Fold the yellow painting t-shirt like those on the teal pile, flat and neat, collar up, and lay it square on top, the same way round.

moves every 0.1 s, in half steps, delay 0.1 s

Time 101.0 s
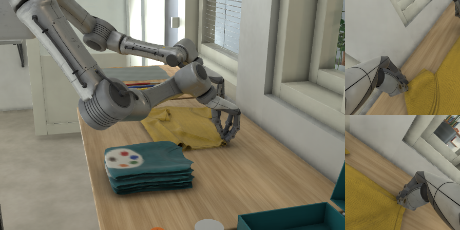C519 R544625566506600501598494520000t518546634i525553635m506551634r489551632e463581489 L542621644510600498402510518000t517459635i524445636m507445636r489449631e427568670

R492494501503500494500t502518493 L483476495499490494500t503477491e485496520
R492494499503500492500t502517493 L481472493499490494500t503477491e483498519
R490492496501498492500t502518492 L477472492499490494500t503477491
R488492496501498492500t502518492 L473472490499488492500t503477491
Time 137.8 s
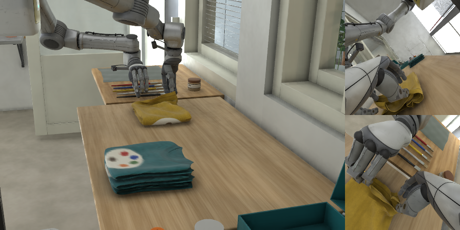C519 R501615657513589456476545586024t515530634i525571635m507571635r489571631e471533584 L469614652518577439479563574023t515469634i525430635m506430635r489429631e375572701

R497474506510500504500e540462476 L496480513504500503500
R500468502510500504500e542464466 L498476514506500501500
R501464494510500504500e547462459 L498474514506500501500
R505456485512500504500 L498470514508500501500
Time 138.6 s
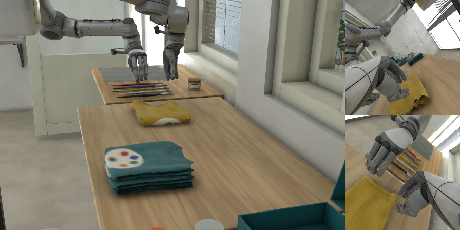C519 R502598653509595470475531591024t515530634i525571635m507571635r489571631e488525567 L468603659514584448477554581023t515469634i525430635m506429635r489429631e374564708

R510464449510500504500 L509468508516500503500
R507480444510500504500 L510474504514500502500
R505492442510500504500 L510478500513500504500e522454528
R502502438507500505500 L515482496513500504500
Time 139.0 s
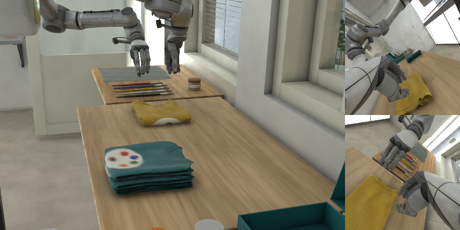C519 R504591643508597477474524594024t515530634i525571635m507571635r489571631e496522550 L470596660512590458475544586023t515469634i525430635m506429635r489429631e375557713

R497504433507500505500 L519482495513500504500
R494506428508500503500 L523484494513500504500
R492504424508500503500 L528486492514500502500
R488504425508500503500 L530488491514500502500
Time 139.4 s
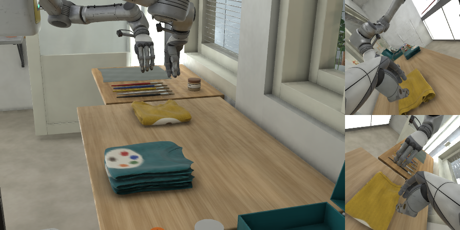C519 R503592628506598483474517595024t515530634i525571635m507571635r489571631e500524532 L475593660509594467474534590023t515469634i525430635m506429635r489429631e381552716

R486502425506500503500 L530488489514500502500
R486502427506500503500 L530490489514500502500
R485502429506500503500 L532494489512500504500
R485504431504500503500 L533496487512500504500
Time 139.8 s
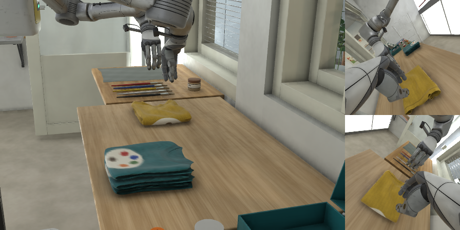C519 R500592611504599489473511596024t515530634i525571635m507571635r489571631e499526509 L482590658506597478473523594023t515469634i525430635m506429635r489429631e392550715

R486504435504500503500 L533494485512500502500
R485506441504500503500 L529496486510500502500
R486504447504500503500 L524496488508500501500
R489504466 L513498492
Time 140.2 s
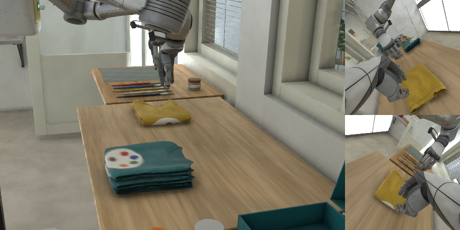C519 R497592600503600492473508596024t515530634i525571635m507571635r489571631e497526498 L488590656504599484473516595023t515469634i525430635m506429635r489429631e398549714

L505500497502498498500
hold
hold
hold
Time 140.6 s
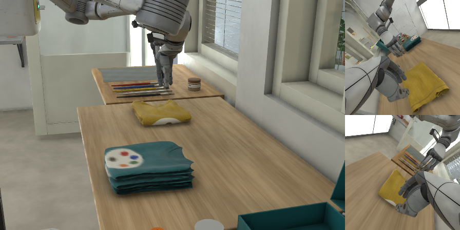C519 R496592597502600493473508596024t515530634i525571635m507571635r489571631e496526494 L489589656504599486472515595023t515469634i525430635m506429635r489429631e400549713

hold
R499502496 L498500498
hold
hold
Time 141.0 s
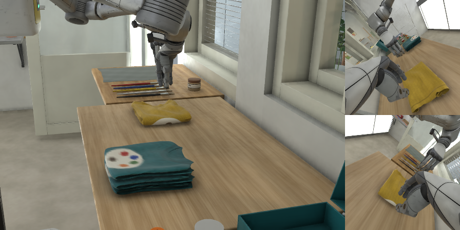C519 R496592597502600492473508596024t515530634i525571635m507571635r489571631e496526494 L489589656504599486472515595023t515469634i525430635m506429635r489429631e400549713

R498500498
hold
hold
R494504499502500500500t500497500i500503500m500503500r500503500 L508504489502500500500t499504500i500496500m500497500r500496500
R488508498504500501500t499494500i500507500m500506500r500507500 L515506480504500501500t499507500i500492500m500493500r500493500
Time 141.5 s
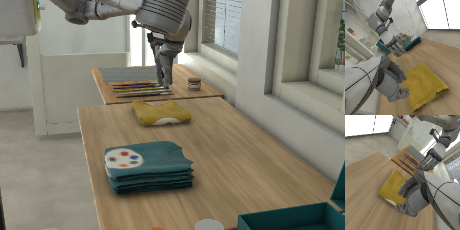C519 R496592597502600493473507596025t515530634i525571635m507571635r489572631e496526493 L490589655504599486472515595024t515470634i525429635m506428635r489428631e401549713

R484510497506502501500t499493500i500508500m500507500r500507500 L523506473506500503500t499508500m500493500r500493500
R484510497506502501500 L526506468508500503500t499505500r500495500
R482512497508500501500 L528508464508500501500
R480512499508500501500 L531510460508500501500
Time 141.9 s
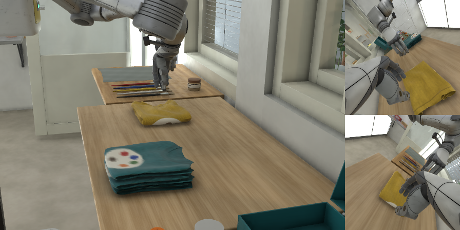C519 R492594597501600498474503596039t514523634i525579635m507578635r489579631e494530491 L495591649502600491472510596039t514477634i525422635m506422635r488421631e409550709

R478516498508500503500 L533512457510500502500
R480518501510500504500 L532514455510500502500
R482520501510500502500 L530516452510500502500
R484520501510500502500 L530520452510500502500
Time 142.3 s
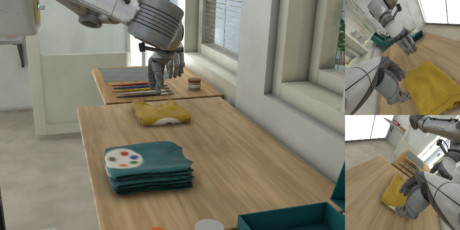C519 R489597597499600503474497596039t514523634i525579635m507578635r489579631e492533489 L501593641500600497472503596039t514477634i525422635m506422635r488421631e417551704

R486522502510500502500 L526520452510500502500
R489522504508500501500 L522520453510500500500
R491524505508500503500 L516524452510500500500
R495524507510500504500 L514528454510500502500
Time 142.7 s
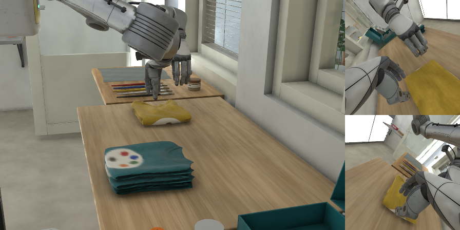C519 R486602598497599510474490596039t514523634i525579635m507578635r489579631e489539487 L507598630498600505472494596039t514477634i525422635m506422635r488421631e428553694

R495528505510500502500 L513530456510500502500
R495528505508500501500 L515532458510500502500
R497528506508500501500 L513534460508500501500
R497530506508500501500 L512534462508500501500
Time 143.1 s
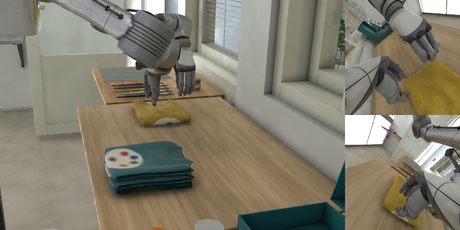C519 R485608600496599516474483595039t514523634i525579635m507578635r489579631e487544486 L511605621496599512473487595039t514477634i525422635m506422635r488421631e435555685

R497530506506500501500 L510532465508500499500
R497528506506500501500 L507532471508500501500
R495528505 L504530474506500501500
R497526504504502501500 L504528474506500501500
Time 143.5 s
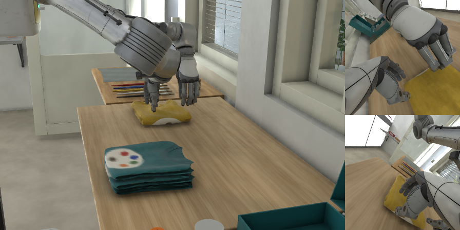C519 R485613601495598520474479594039t514523634i525579635m507578635r489579631e485546487 L512611615494598517473482595039t514477634i525422635m506422635r488421631e438556679

R497520504504500501500 L506524479
R500516502504500501500 L503520482504500499500
R500510502 L502512490
hold
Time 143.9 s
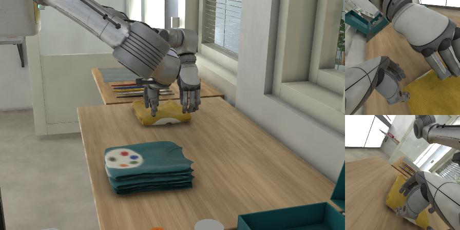C519 R485617601494597523474477594039t514523634i525579635m507578635r489579631e484549488 L514616611494598521473478594039t514477634i525422635m506422635r488421631e441558673

hold
hold
hold
R498502502
L498502502
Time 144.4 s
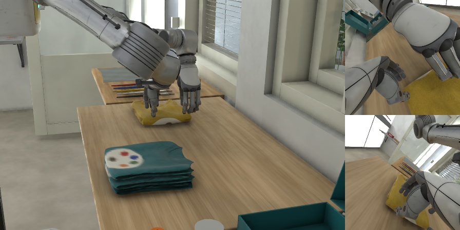C519 R485617601494597523474477594039t514523634i525579635m507578635r489579631e484549488 L514616611494598521473478594039t514477634i525422635m506422635r488421631e441558673

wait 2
R500502502
hold
L500502502
R497506504 L500506502
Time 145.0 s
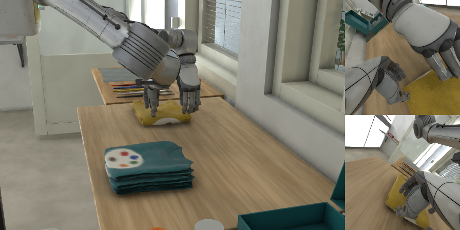C519 R484617602494597523474477594039t514523634i525579635m507578635r489579631e484549488 L513616611494598521473479594039t514477634i525422635m506422635r488421631e441558673

R497512504 L500512502
R498518502 L498518502
R500520502 L498522502
R497524504 L499524504
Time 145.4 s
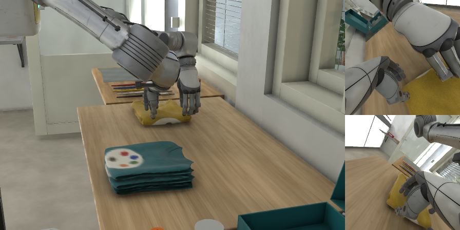C519 R484620602494597523474477594039t514523634i525579635m507578635r489579631e484551489 L513619611494598521473479594039t514477634i525422635m506422635r488421631e440559673

R497526504 L499524504
R498526502 L499524504
R498524502 L498522502
R499522504 L498520502
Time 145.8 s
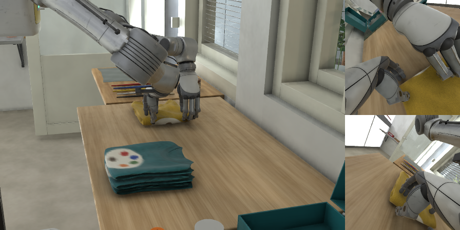C519 R484625602494597523474477594039t514523634i525579635m507578635r489579631e483553490 L514623612494598521473478594039t514477634i525422635m506422635r488421631e440560672

R499518504 L498518502
R497514504 L500514502
R498510502 L500510502
hold
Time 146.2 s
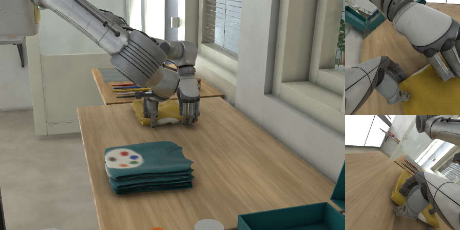C519 R484628603494597523474477594039t514523634i525579635m507578635r489579631e482554492 L513627612494598521473478594039t514477634i525422635m506422635r488421631e439562671

R500504500
Rt500499500
hold
Rt500501500 Lt500498500i500499500
Rt501505500i500496500m500496500r500496500 L500502502t501495500i500503500m500503500r500504500
R500504502502500500500i500495500m500495500r500495500 L500504502502500500500t501494500i500504500m500505500r500505500
R499504504504500501500i500495500r500495500 L499504504r500505500
R497504504t501504500i500495500m500495500r500495500 L497502504502500500500t501496500i500504500m500504500r500505500
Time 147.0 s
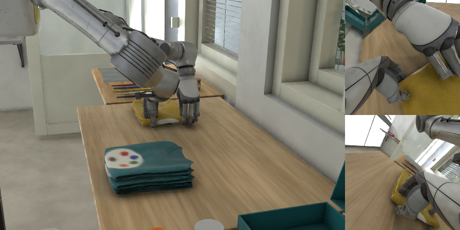C519 R484628603494597523474476594032t515527634i525576635m507576635r489576631e482555492 L513627613494598521473478594033t515473634i525424635m506424635r489424631e439562671

R497504504502500500500i500495500m500495500r500495500 L497502504504500503500t501496500i500504500m500505500r500505500
R497504506504500503500t501503500i500495500m500495500r500495500 L499504504t501496500r500505500
Rt501504500i500494500m500495500r500495500 L500504502502500500500t501496500i500504500m500505500r500505500
R499504504504500501500i500494500m500495500r500495500 L498504502502500500500t501496500i500504500m500505500r500505500
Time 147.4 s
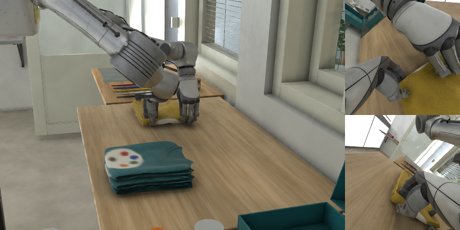C519 R483628604493596526475473593023t515530634i525570636m507570635r489569631e482554492 L513627614493597523473476593023t515469634i525429635m506430635r489430631e440561670

R497504506t501504500i500494500m500495500r500495500 L497504504504500501500t501495500i500504500m500505500r500505500
R497504506502500500500t501504500i500493499m500494499r500495500 Lt501495500i500504500m500505500r500505500
R499506504502500500500t501504500i500493499m500494499r500495500 L499502504502500500500t501494500i500505500m500505500r500505500
R499506504504500501500t501505500i500493499m500494499r500495500 L499504504502500500500t501494500i500505500m500506500r500505500
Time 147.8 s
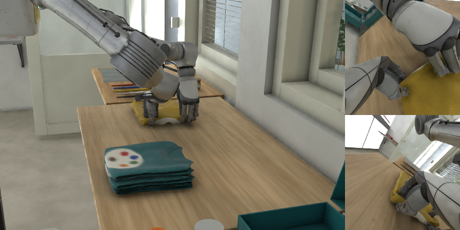C519 R483628605493596527475472593016t516533634i525565636m507566636r489564631e482555492 L513627614493596525473474593017t516466635i525432635m506434636r489436631e440561670

Rt501505500i500494500m500495500r500494500 L499504504504500501500t501493500i500505500m500506500r500505500
R500506502502500500500t501506500i500494500m500495500r500494500 Lt501492499i500506500m500507499r500505500
R500506502502500500500t501507500i499493500m500494500r500494500 L499504504502500500500t502491499i500506500m500507499r500505500
R499508504502500502500t501503499i499491498m500493499r500493499 L499506504502500500500t501494499i500507499m500507499r500505500
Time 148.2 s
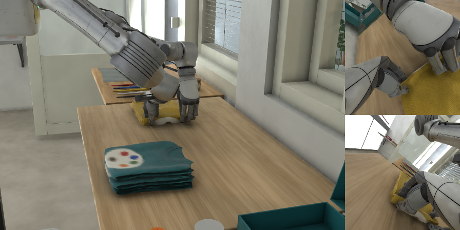C519 R483628606492595530475469592009t516535635i526560637m507561636r489558632e482555492 L513627615492596527474471592008t516462636i525437636m507440636r489443631e440561670

R499510504502500502500m499492499 L499506504502500500500t501496499i499508499m500507499r500505500
R500510502t501508498i499495498m499497498 Li499508499m500503499
Rt502513497i498494498m499497498 L499504504i499508498
Rt502518496i498492497m500496497 Lt502491498i499504499m499504498
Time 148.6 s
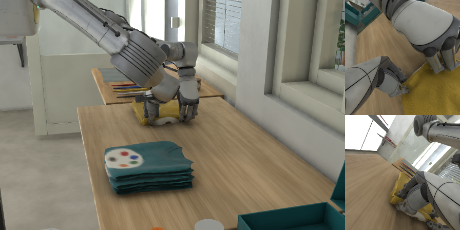C519 R483628606492595531475468591007t516533635i526556636m506558637r489554632e483555493 L513628615492595529474470592006t516464636i525442637m507442637r489447632e441560670

Rt502518496 Lt502486497i499505498m499506498
Rt502517496 L500504502t502482495i498507497m499507497
Rt502517495 Lt502482495
Rt502517495 Lt502482495
Rt502517495 Lt502482495m500507497
Rt502517495 Lt502483495
Rt502518495i497490497m499494498 Lt502481494i498509497
R498504502t503525492i497487495m499492497 L500498502t503474491i497513495m499509496
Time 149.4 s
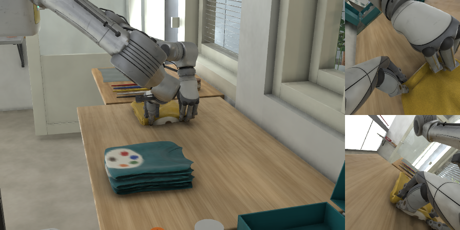C519 R483628606492595531475468592005t516536636i526557636m507558636r489554632e483555493 L513628615492595529474470592004t516463636i525443636m507443637r489447632e441560670

R497498504498500500500t503528490i496485494m499492496 L499490504498500500500t504472489i497514494m499510495
R499490506t503528490i496485494m500491496 L499484504496500499500t504471489
R499482506496500497500t503528490i496485494 L497480506496500499500t503472489
R497478506496500497500t503528490 L497476506496500499500t503472489m498511495
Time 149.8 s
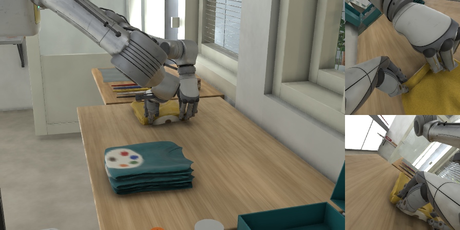C519 R483626606492595529475470592003t516537636i524556636m507557636r489554632e483554492 L513625616492596527474472592003t516462636i526443636m508443637r489447632e440560672

R497474506496500499500t503528489m499492496 L497474506494500499500t503472489
R497472506494500499500t503528489 L497472508494500499500t503472490
R499470506494500499500t503528489 L499472508494500499500t503472490
R499468506494500499500t503528490i497484494 L499470506494500499500t503472489
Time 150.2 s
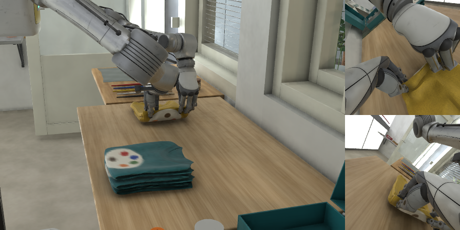C519 R483620607493596525474474593003t516537636i524556636m507557636r489554632e484553492 L512619617493597524474476593003t516462636i526443636m506442637r489447632e439558676

R497468508494500497500t503528489 L497470506494500499500t503472489
R495468507494500497500t503528490 L497468506494500497500t503472489
R495468505494500499500t504529489 L497470506494500497500t503472489
R497468506494500499500t504529489 L499468506494500499500t503472489
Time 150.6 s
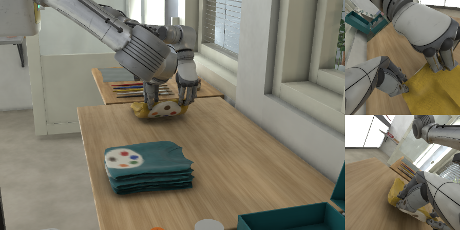C519 R482614608494597522474477594003t516536636i525554636m507557636r489554632e485551493 L512612618495598520473479594003t516462636i526443636m506442637r489447632e438557679

R497468508494500499500t504529489 L499468506494500499500t503472489
R497470508496500499500t504529489 L499470506496500499500t503472489
R497472508496500499500t504529489 L497472508496500499500t503472489
R497476506496500497500t504529489 L497476506496500499500t503472489
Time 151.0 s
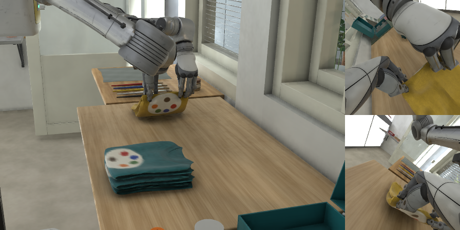C519 R482606610495598518474482595003t516536636i525554636m507557636r489554632e488547494 L512604619496599516473484595003t516462636i526443636m506442637r489447632e437554684

R497478506496500497500t504529489 L495480503496500499500t503472489
R497482504496500499500t504529489 L497482504496498499500t503472489
R497486504t504529489 L500486502t503472489
R500492502498500500500t504529489 L500494500498500500500t503472489
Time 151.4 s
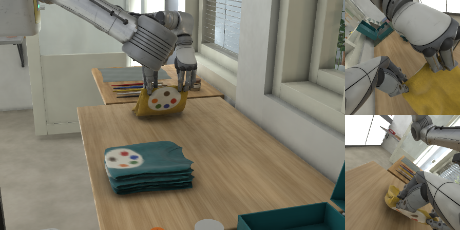C519 R482601610496599515474485595003t516536636i525554636m507557636r489554632e489545495 L511600620496599513472487595003t516462636i526443636m506442637r489447632e436553686

Rt504529489 Lt503472489
Rt504529489 Lt503472489
Rt504529489 Lt503472489
Rt504529489 Lt503472489
Rt504529489 Lt503472489
Rt504529489 Lt503472489
Rt504529489 Lt503472489
R498500502t504529489 L498498502t503472489
